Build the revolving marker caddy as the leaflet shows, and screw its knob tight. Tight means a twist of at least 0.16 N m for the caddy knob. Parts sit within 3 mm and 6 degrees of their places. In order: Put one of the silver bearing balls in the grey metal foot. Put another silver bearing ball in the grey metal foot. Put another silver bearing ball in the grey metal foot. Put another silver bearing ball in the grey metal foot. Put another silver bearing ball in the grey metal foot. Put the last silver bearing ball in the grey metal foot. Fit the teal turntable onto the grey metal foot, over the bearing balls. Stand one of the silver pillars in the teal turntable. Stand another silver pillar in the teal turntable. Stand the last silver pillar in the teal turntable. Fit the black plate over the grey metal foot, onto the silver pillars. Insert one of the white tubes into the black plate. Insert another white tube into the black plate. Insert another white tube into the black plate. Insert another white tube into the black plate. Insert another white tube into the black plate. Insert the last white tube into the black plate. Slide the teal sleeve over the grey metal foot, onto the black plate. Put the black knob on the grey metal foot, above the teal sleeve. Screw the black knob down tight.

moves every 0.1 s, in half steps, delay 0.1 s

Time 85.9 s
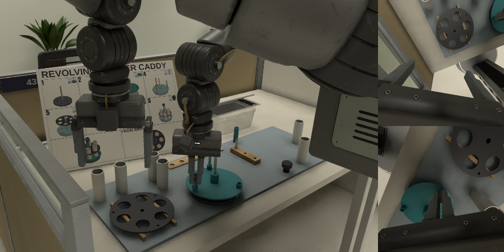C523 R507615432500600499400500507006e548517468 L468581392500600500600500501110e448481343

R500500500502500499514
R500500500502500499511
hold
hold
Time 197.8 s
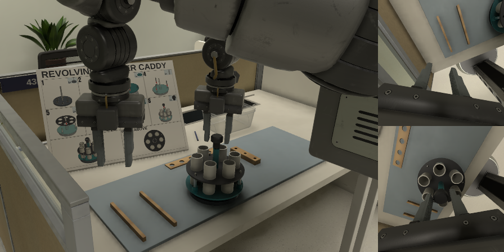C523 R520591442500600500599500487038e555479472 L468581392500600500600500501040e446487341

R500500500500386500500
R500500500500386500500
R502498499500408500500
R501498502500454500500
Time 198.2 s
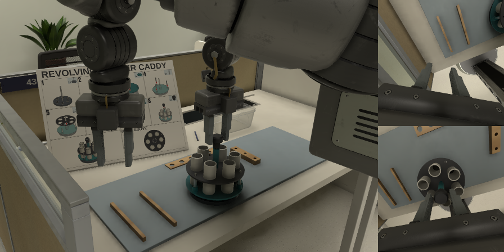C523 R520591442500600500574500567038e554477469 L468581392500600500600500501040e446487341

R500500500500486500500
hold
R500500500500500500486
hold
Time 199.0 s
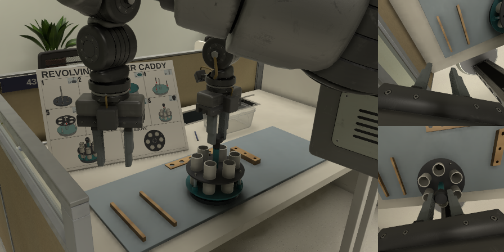C523 R520591442500600500571500570028e554477469 L468581392500600500600500501040e446486341

R502500499500600500504
R502500499500612500500
R502500499500614500500e504518514
R502500499500616500500
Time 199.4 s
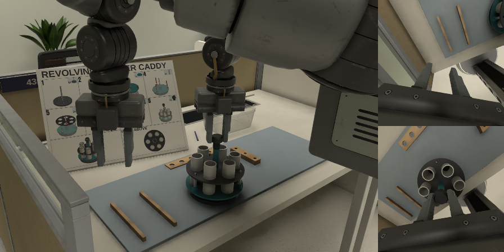C523 R520591442500600500600500509028e555480473 L468581392500600500600500501040e446486341

R502500499500616500500
R500500500498616501500
R500500500498614501500
R500500500500616500500
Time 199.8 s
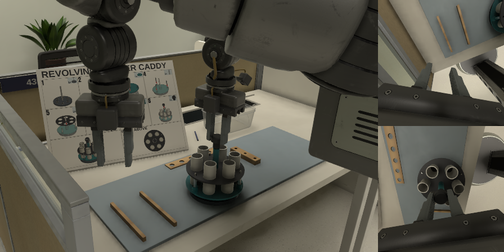C523 R520591442500600500575500434028e556485476 L468581392500600500600500501040e446487341

R500500500500616500500e502520511
R500500500500614500500
R500500500500616500500
R500500500500616500500
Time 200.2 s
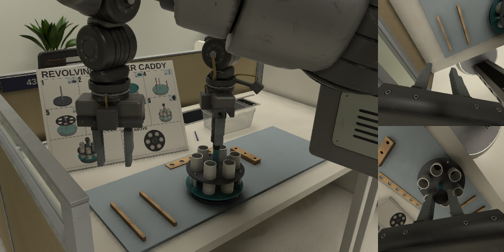C523 R520591442500600500492500400028e557491479 L468581392500600500600500501040e446486341

R500500500500614500500e504520509
R500500500500614500500
R500500500500616500500
R500500500500614500500
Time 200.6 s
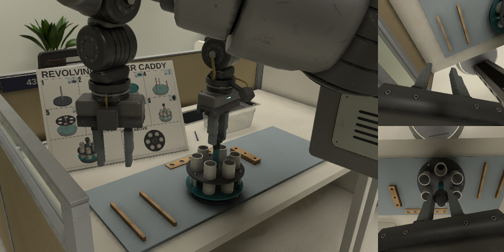C523 R520591442500600500429500430028e557494481 L468581392500600500600500501040e446487341

R500500500500614500500e503518508
R500500500500616500500e500496500
R500500500500616500500
R500500500500616500500e501498502
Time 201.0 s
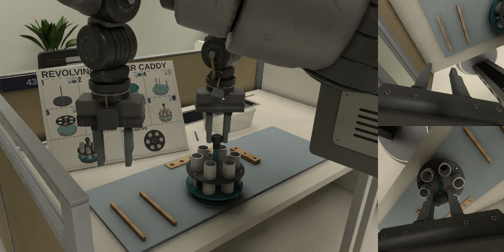C523 R520591442500600500400500503028e558497482 L468581392500600500600500501040e446486341

R500500500500614500500e500494500
R502500499500616500500
R502500499500616500500e502502503
R502500499500614500500e500494500
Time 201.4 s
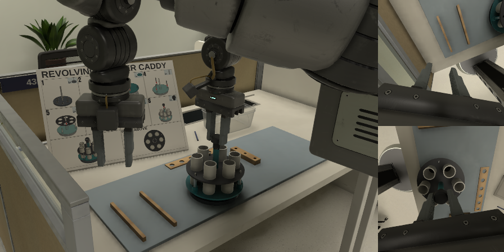C523 R520592442500600500434500575028e558497482 L468581392500600500600500501040e446487341

R502500499500614500500
R502500499500616500500e502510503
R502500499500590500500
R502500499500548500500
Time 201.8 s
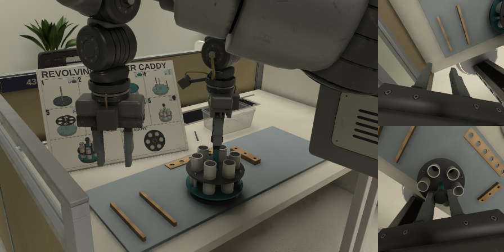C523 R520592442500600500508500600028e558498482 L468581392500600500600500501040e446487341

hold
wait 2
R502500499500498500515
R502500499500498500510
hold
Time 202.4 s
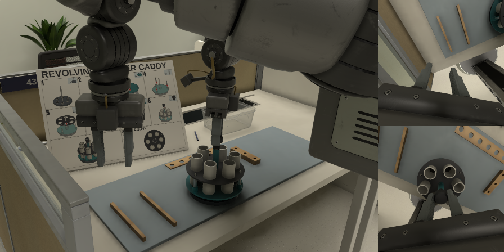C523 R520592442500600500520500598028e558499482 L468581392500600500600500501040e447487341

hold
hold
hold
R500500500500476500500
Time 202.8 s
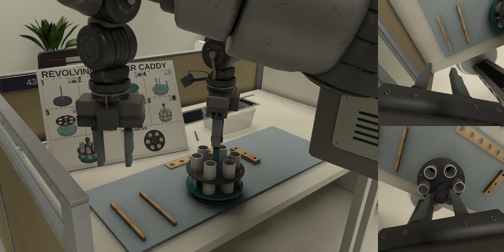C523 R520592442500600500519500598038e558499482 L468581392500600500600500501040e447487341

R500498500500432500500
R501498502500398500500
R500500500500386500500e497474492
R500500500500386500500
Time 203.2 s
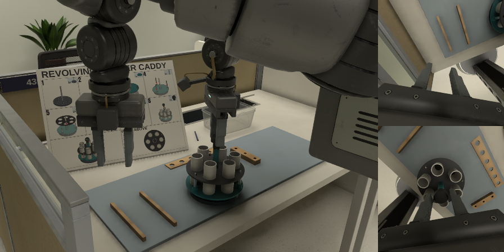C523 R520592442500600500470500595038e558497482 L468581392500600500600500501040e447487341

R500500500500384500500
R500500500500384500500
R500500500500384500500e494474487
R500500500500384500500
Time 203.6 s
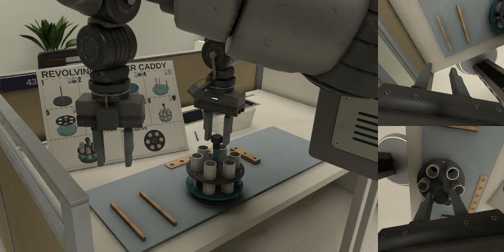C523 R520592442500600500406500534038e557492480 L468581392500600500600500501040e447487341

R500498500500384500500
R502500499500384500500
R500498500500384500500e495474484
R500498500500386500500
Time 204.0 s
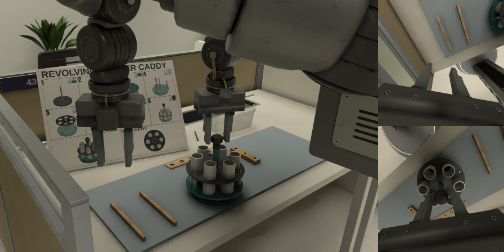C523 R520592442500600500407500463038e556488478 L468581392500600500600500501040e446487341

R500498500500384500500
R500500500500384500500e496476483
R500500500500384500500
R502500499500384500500
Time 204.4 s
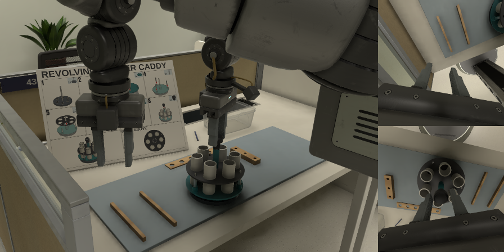C523 R520592442500600500463500407038e555483474 L468581392500600500600500501040e446487341

R502500499498384501500
R501500502498386501500e501492497
R501500502500386500500
R500500500500384500500e501504504
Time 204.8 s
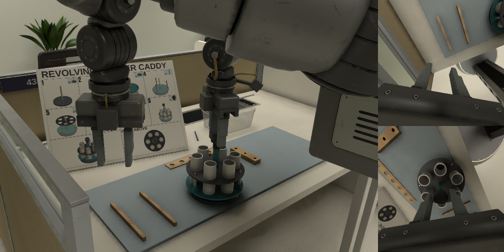C523 R520592442500600500542500409038e555480472 L468581392500600500600500501040e446487341

R500500500500384500500
R498500501500386500500e503506508
R500500500500384500500
R500500500500384500500e501500502
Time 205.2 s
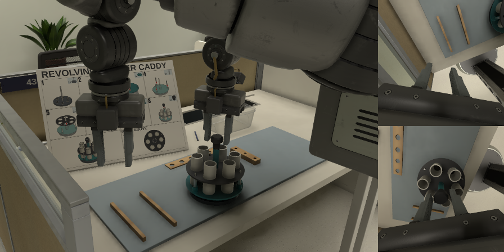C523 R520592442500600500595500469038e554480472 L468581392500600500600500501040e446487341

R500498500500384500500e502500503
R502500499500386500500
R500500500500384500500
R500500500500408500500
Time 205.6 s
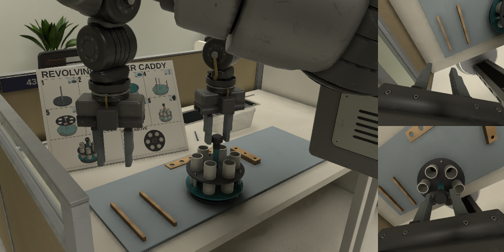C523 R520592442500600500588500548038e555480472 L468581392500600500600500501040e446487341

R500498500500452500500
hold
hold
R500500500500500500483
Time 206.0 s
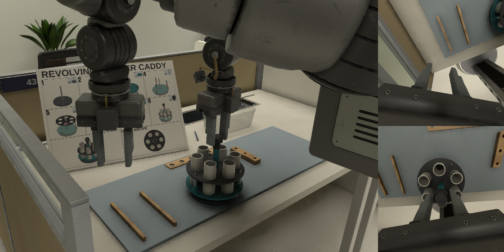C523 R520592442500600500568500573038e554478470 L468581392500600500600500501040e446487341

hold
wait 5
R502500499500500500490
hold
hold
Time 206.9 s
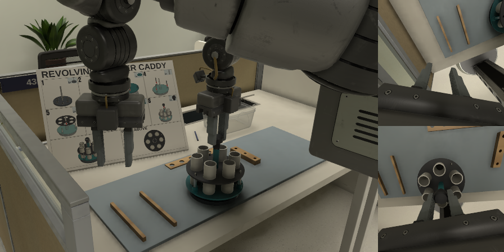C523 R520592442500600500568500573028e554478470 L468581392500600500600500501040e446487341

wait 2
R500500500500544500500
R500500500498586501500
R500500500498608501500
R500500500500610500500
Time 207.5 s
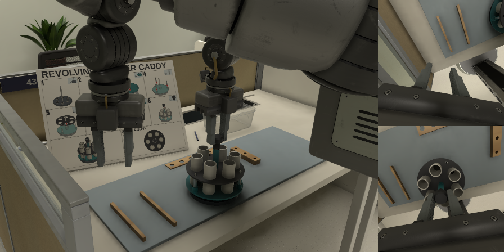C523 R520592442500600500586500551028e554479472 L468581392500600500600500501040e446487341

R500500500500610500500e505518516
R500500500498610501500
R502500499500610500500
R500500500500608500500
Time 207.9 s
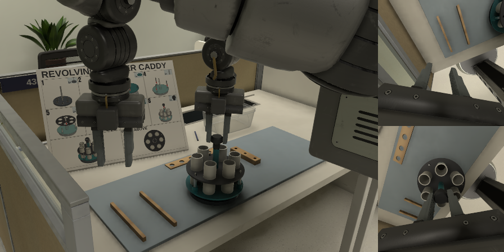C523 R520592442500600500594500467028e556485476 L468581392500600500600500501040e447487341

R500500500500610500500
R500500500500610500500e503520512
R502500499500608500500
R502500499500608500500
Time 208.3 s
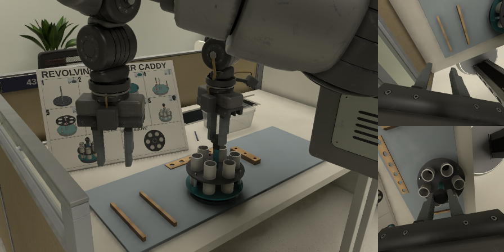C523 R520592442500600500553500415028e556488478 L468581392500600500600500501040e446487341

R500500500500608500500
R500500500500610500500e504518509
R502500499500610500500
R502500499500608500500
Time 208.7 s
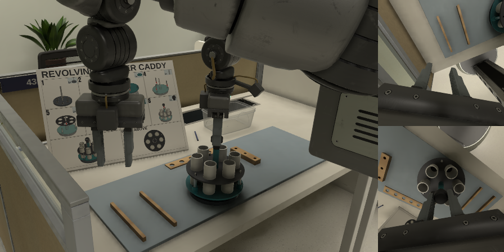C523 R520592442500600500470500405028e557494480 L468581392500600500600500501040e446487341

R500500500500610500500
R502500499500608500500e503520508
R502500499500610500500e501508502
R502500499500610500500e500496500
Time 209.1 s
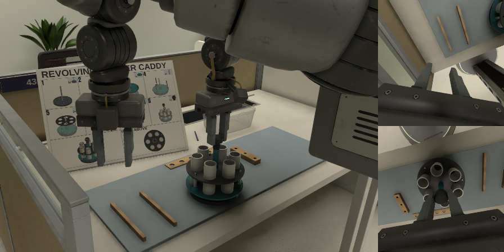C523 R520592442500600500417500444028e558497482 L468581392500600500600500501040e446487341

R502500499500608500500
R502500499500608500500e500500500
R502500499500610500500e500494500
R502500499500610500500
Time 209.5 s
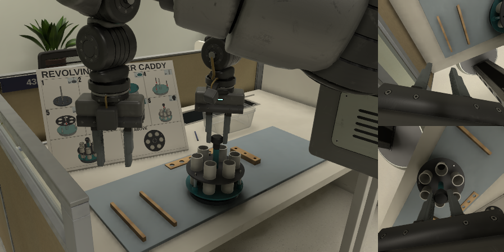C523 R520592442500600500402500518028e558498482 L468581392500600500600500501040e446487341

R502500499500610500500e500502500
R502500499500606500500e500494500
R502500499500588500500
R502500499500572500500e501502502
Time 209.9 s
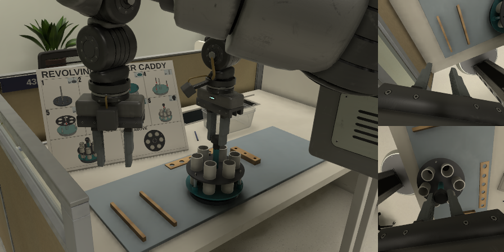C523 R520592442500600500442500581028e558497482 L468581392500600500600500501040e446487341

R502500499500562500500
R502500499500556500500
R502500499500536500500
hold
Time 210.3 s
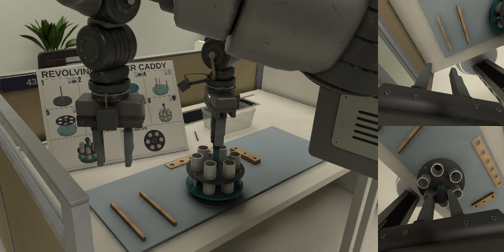C523 R520592442500600500484500599028e558498482 L468581392500600500600500501040e447487341

hold
hold
R502500499500502500522
hold
hold
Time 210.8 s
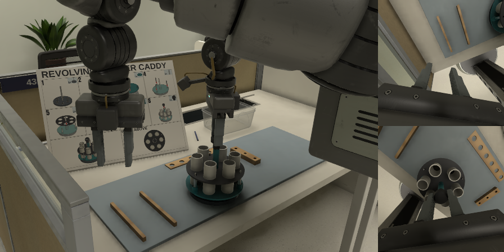C523 R520592442500600500490500600028e558499482 L468581392500600500600500501040e446487341

hold
hold
hold
hold
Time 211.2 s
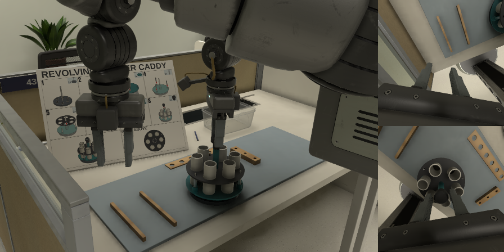C523 R520592442500600500491500600046e558499482 L468581392500600500600500501040e446487341

hold
R498492501
R500476500e503476501
R506454506e509442499
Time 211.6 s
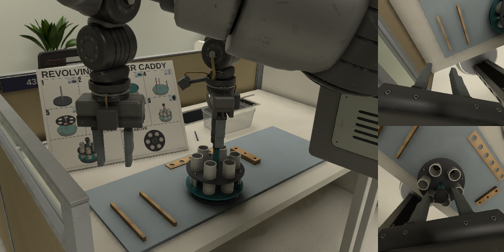C523 R520591442500600500491500600050e558499482 L468581392500600500600500501040e446487341

R518432510e522422505
R536424519500498500504
R558428534
R577448548499500498505
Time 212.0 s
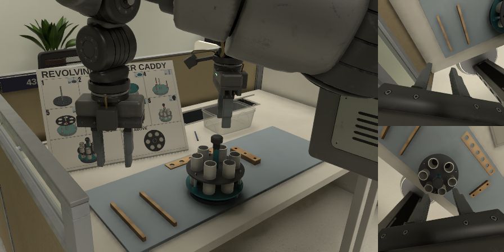C523 R525577444499600500490500600050e562486484 L468581392500600500600500501040e447487341

R590472553
R595490557499500498504
R594498555e590492556
R581500547
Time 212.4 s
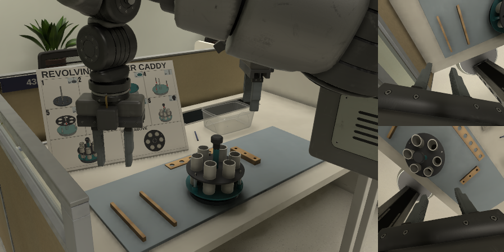C523 R543572455500600500490500600059e579480496 L468581392500600500600500501040e446487341

R560500533
R534500519
hold
hold
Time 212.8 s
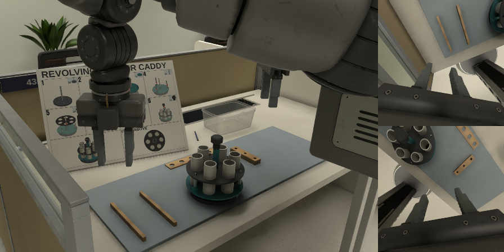C523 R553572462500600500490500600059e591480503 L469581392500600500600500501040e446487341

hold
R500500500
hold
hold
